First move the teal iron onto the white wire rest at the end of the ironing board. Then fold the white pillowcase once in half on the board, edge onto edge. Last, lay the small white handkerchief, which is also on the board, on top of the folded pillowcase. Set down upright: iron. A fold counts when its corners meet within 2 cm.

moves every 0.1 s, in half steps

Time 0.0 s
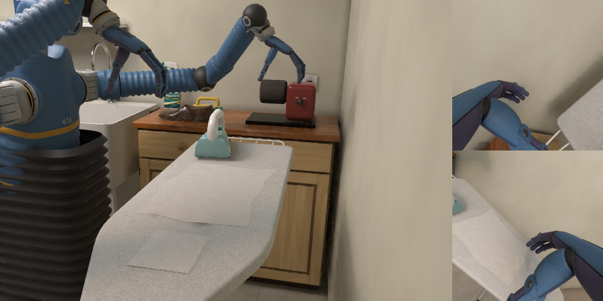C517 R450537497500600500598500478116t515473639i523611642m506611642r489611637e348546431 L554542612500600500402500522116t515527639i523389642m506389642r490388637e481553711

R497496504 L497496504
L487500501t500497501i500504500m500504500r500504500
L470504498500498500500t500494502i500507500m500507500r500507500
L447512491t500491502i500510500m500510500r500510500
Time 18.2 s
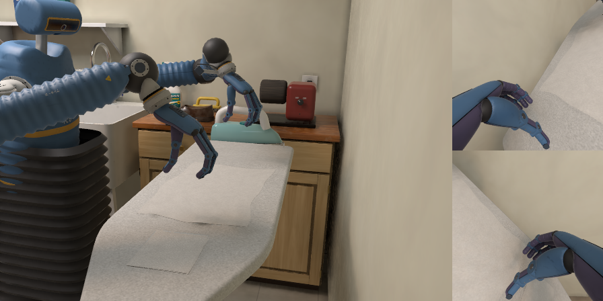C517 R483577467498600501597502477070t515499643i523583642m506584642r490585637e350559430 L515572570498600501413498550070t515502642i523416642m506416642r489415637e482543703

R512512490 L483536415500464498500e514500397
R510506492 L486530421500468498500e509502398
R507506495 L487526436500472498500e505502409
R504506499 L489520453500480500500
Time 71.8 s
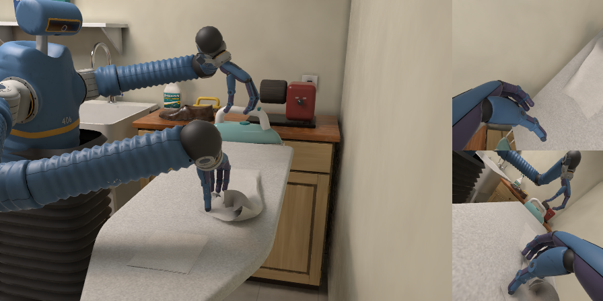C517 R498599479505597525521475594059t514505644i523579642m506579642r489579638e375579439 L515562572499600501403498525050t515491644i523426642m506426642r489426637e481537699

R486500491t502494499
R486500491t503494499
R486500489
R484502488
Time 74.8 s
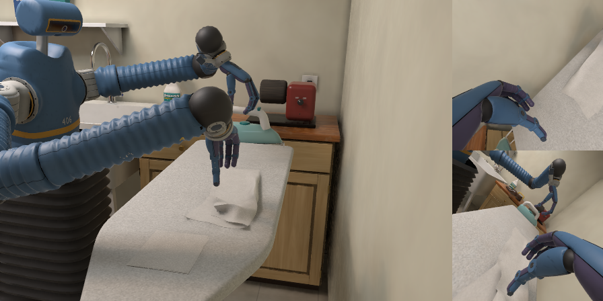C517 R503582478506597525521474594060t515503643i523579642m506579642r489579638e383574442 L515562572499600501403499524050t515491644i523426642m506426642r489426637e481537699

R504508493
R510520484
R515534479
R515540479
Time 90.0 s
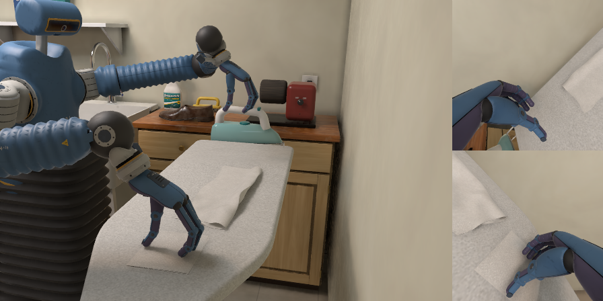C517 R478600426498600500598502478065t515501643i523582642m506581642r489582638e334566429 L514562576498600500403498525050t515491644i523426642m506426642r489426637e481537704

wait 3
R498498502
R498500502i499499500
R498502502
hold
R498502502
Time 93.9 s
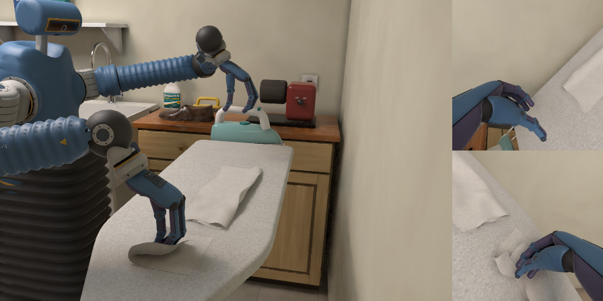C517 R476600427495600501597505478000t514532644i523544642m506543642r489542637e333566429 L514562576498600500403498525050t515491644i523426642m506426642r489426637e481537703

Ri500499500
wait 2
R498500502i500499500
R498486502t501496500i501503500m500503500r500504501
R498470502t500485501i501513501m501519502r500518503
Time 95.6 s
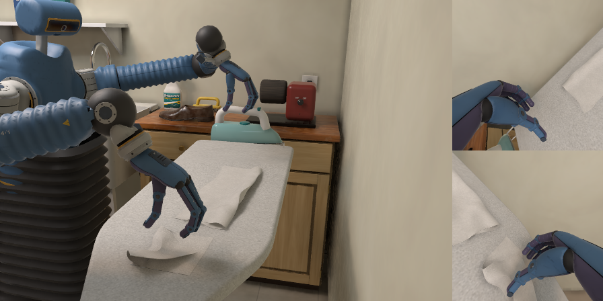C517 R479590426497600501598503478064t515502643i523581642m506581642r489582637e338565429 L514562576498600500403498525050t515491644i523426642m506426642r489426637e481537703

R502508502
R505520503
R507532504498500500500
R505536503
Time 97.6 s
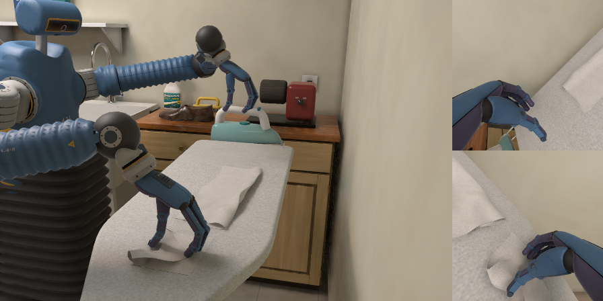C517 R481601426498600500598502478064t515502643i523581642m506581642r489582637e337568429 L514562576498600500403498525050t515491644i523426642m506426642r489426637e481537703

hold
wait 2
R497504504t500503501i500498501m500498501r500497500
Rt500506501i500494501m500494501r500494500
Rt500510501i500491500m500491500r500491500
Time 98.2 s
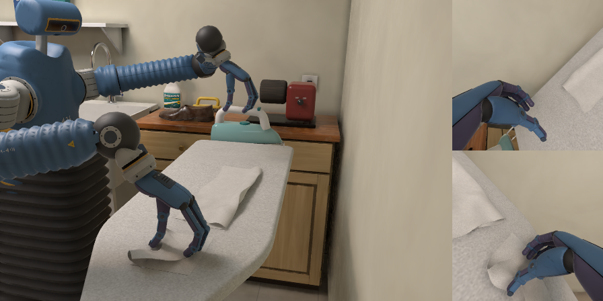C517 R481600426499600500598501478060t515504644i523580642m506579642r489579637e337568429 L514562576498600500403498525050t515491644i523426642m506426642r489426637e481537703

R498504502501500504500t500511501i500488500m500489500r500490500
R496504501t500512501i500488500m500489500r500489500
Rt500512501i500488500m500489500r500490500
Rt500512500i500488500m500489500r500490500
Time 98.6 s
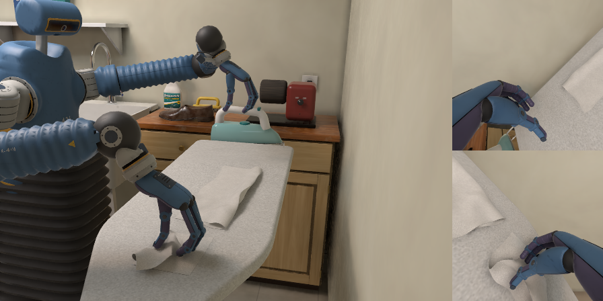C517 R481600426498600500598502478037t514514644i523566642m506565642r489565637e337568429 L514562576498600500403498525050t515491644i523426642m506426642r489426637e481537703

R497504504499500504500t501500500i500489500m500495500r500495500
Rt500498500i500495500m500495500r500495500
Rt500502500i499500500m500499500r500495500
R497504504502500502500t501514501i499496498m500497499r500494500
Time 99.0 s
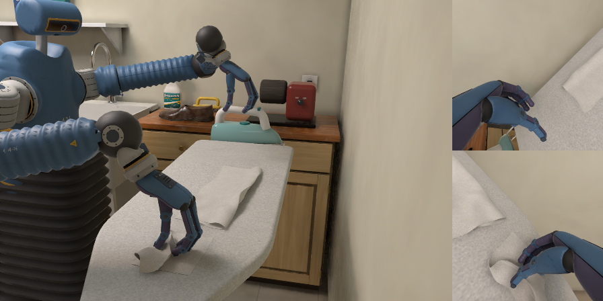C517 R481601426496600500597504478027t514515644i523557642m506558642r489557638e338568429 L514562576498600500403498525050t515491644i523426642m506426642r489426637e481537703

Rt501526500i498490496m500495497
Rt502534498i498486494m500493496
Rt502532498i499489496m500493498r500498500
Rt502525497i499490497m500493499r500494500
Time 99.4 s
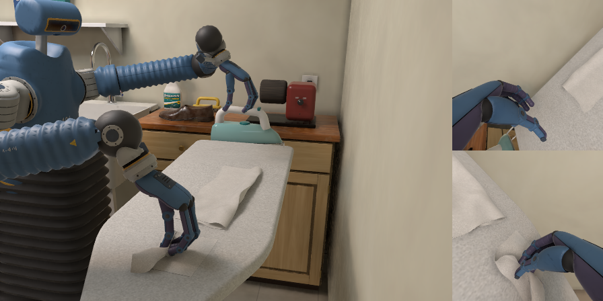C517 R480600426495600501597505478004t514531644i522549639m506552639r489554638e338568429 L514562576498600500403498525050t515491644i523426642m506426642r489426637e481537703

R499504504500500502500t502517498i499492498m499494500r500493500
Rt501511499i499494499m499496500r500493499
Rt501508500i500495500m500496501r500494499
R497504504t501505500m500497501r501495499
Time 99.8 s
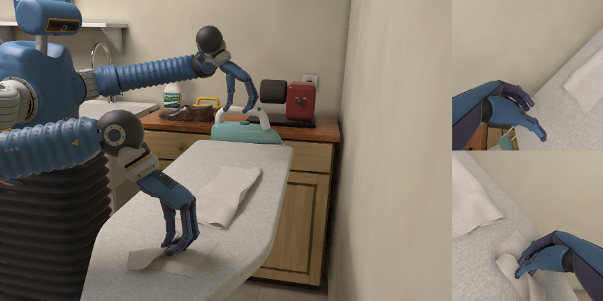C517 R480601426494600501597506478003t514531644i522549641m506549641r489548638e339568429 L514562576498600500403498525050t515491644i523426642m506426642r489426637e481537703

Rt501504500i500496500r501495499
Rt500503500m500498500
Rt500503500i499497500r500496499
Rt500502500
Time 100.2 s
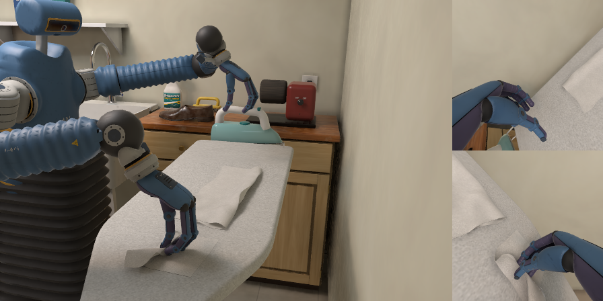C517 R480601426494600501597506478003t515530644i523548642m506547642r490545638e339568429 L514562576498600500403498525050t515491644i523426642m506426642r489426637e481537703

Rt500502500
Rt500502500i500498499r500497499
Rt500501500
hold
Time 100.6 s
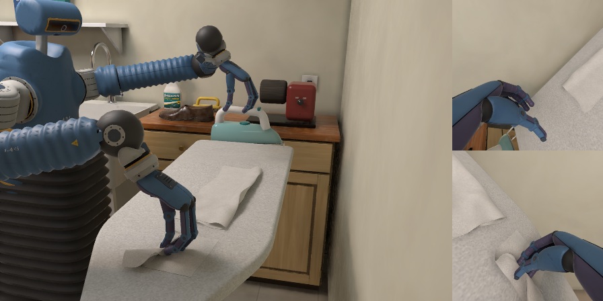C517 R480601426494600501597506478003t515529644i523548643m506547642r489544638e339568429 L514562576498600500403498525050t515491644i523426642m506426642r489426637e481537703

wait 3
Rt500505500i499496499m500499500
Rt501511500i498493498m500497499
Rt501517499i498490496m500496498
Rt501518499m500496498
hold
R497502504r501496498
R497492505
R497474505
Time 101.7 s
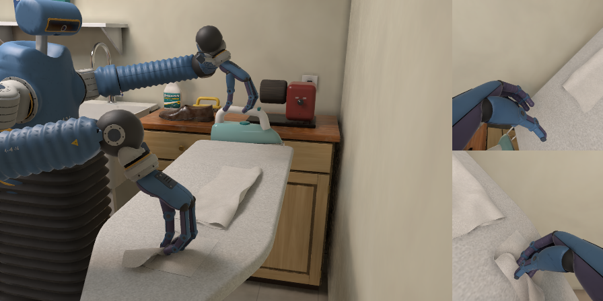C517 R480600426494600501597506478002t515530644i524548643m506546642r490544639e339568429 L514562576498600500403498525050t515491644i523426642m506426642r489426637e481537703

R497452504
R499432504
R499420506
R500412510
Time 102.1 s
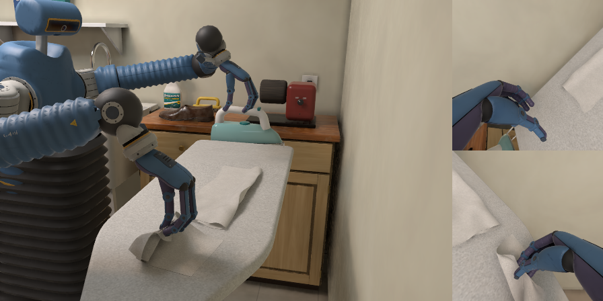C517 R480589426494600501597506478002t515530644i524548643m506546642r490544638e341566429 L514561576498600500403498525050t515491644i523426642m506426642r489426637e481537704

R501406513
R503398515e540480504
R504396519e544476505
R502396527e548476506
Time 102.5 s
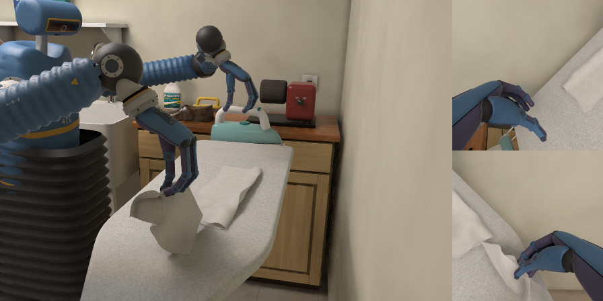C517 R481569429494600501597506478002t515530644i524548643m506546642r490544638e347562430 L514562576498600500403498525050t515491644i523426642m506426642r489426637e481537703

R505412546e545482508
R506432567500502500500
R510458588
R510484600
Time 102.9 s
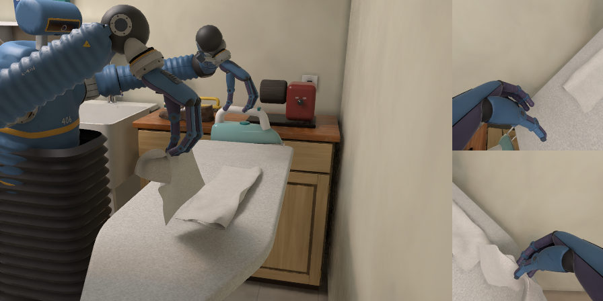C517 R482555441494600501597506477002t515530644i524548643m506546642r490544638e355558431 L514561576498600500403498525050t515491644i523426642m506426642r489426637e481537703

R511498604
R509502604e535502509
R509502602e537500510
R509500604502502500500e541500511
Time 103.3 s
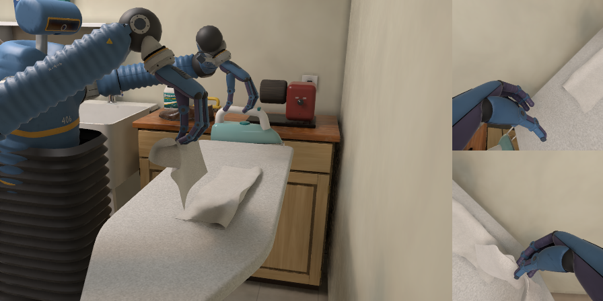C517 R485556463494600501597506477002t515530644i524548643m506546642r490544638e361558433 L514561576498600500403498525050t515491644i523426642m506426642r489426637e481536703

R509506604e548506514
R511504604e548508514
R511502604e552502517
R509506604
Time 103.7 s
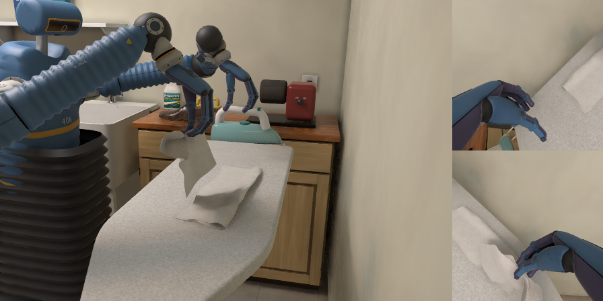C517 R487558484494600502597506476002t515530644i524548643m506546642r490544638e371559436 L514562576498600500403498525050t515491644i523426642m506426642r489426637e481537703

R510498600
R508500596
R507502583
R505500562
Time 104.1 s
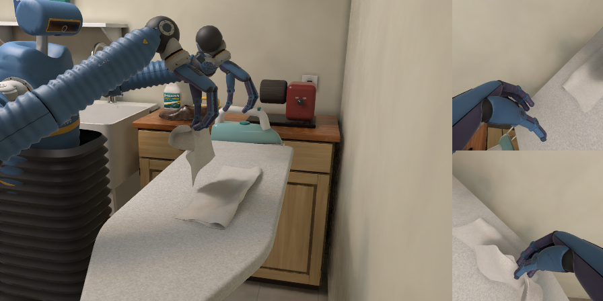C517 R489559503494600502597506476002t515530644i524548643m506546642r490544638e382559440 L514562576498600500403498525050t515491644i523426642m506426642r489426637e481537703

R502498539
hold
R499496506
hold
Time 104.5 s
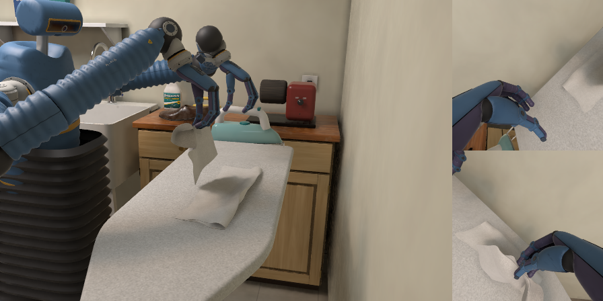C517 R489559508494600502597506476002t515530644i524548643m506546642r490544638e385559442 L514562576498600500403498525050t515491644i523426642m506426642r489426637e481537703

hold
hold
hold
hold
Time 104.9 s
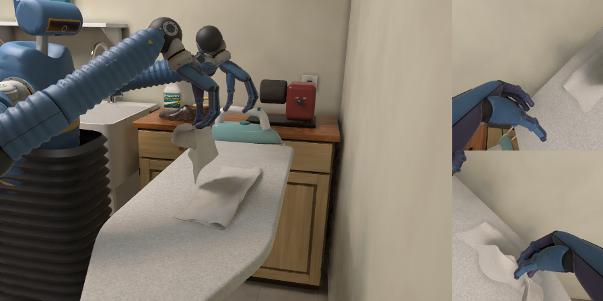C517 R489559508494600502597506476002t515530644i524548643m506546642r490544638e385559442 L514562577498600500403498524050t515491644i523426642m506426642r489426637e481537703

hold
hold
hold
hold
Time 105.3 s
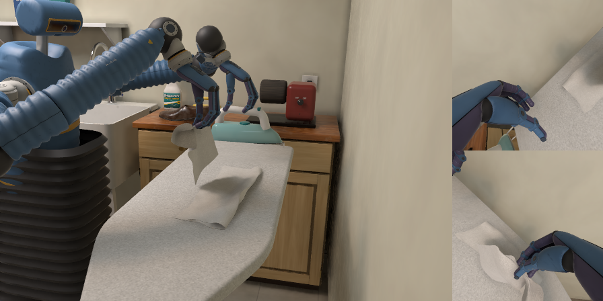C517 R489559508494600502597506476002t515530644i524548643m506546642r490544638e385559442 L514562576498600500403498525050t515491644i523426642m506426642r489426637e481537703

hold
R502514500e498506500
R508534500498502498500e493516496
R515546497e498522500
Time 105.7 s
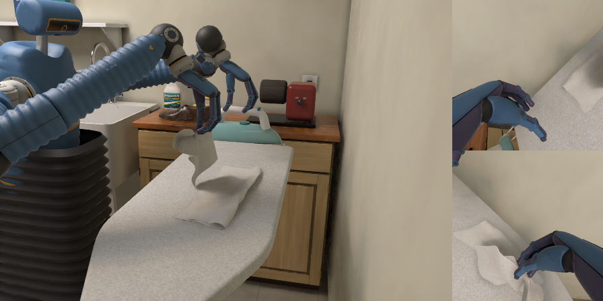C517 R490562508494600502597506476002t515530644i524548643m506546642r490544638e384560441 L514562576498600500403498525050t515491644i523426642m506426642r489426637e481537703

R521548496500500500500e504524503
R530548494501500504500e513522507
R536542493501500506500
R538542494501500506500
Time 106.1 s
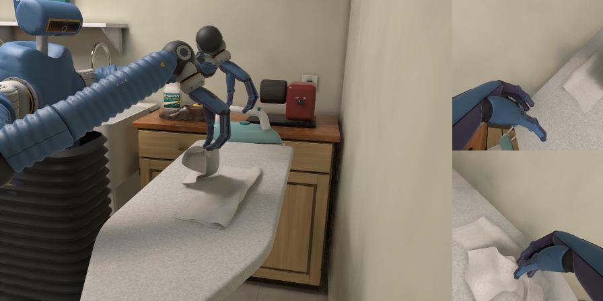C517 R497574506491600502596509475002t515530644i524548643m506546642r490544638e386564442 L514562576498600500403498525050t515491644i523426642m506426642r489426637e481537703

R538540494501500506500
R539540492501500506500
R539538492503500507500
R539540492503500505500
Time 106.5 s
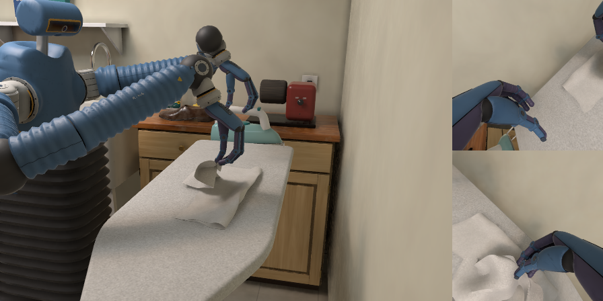C517 R506583504486599504596515476002t515530644i524548643m506546642r490544638e391568445 L514562576498600500403498525050t515491644i523426642m506426642r489426637e481537703

R539540492501500504500
R539540492501500506500
R538538494501500506500
R534536493501500504500e527510518
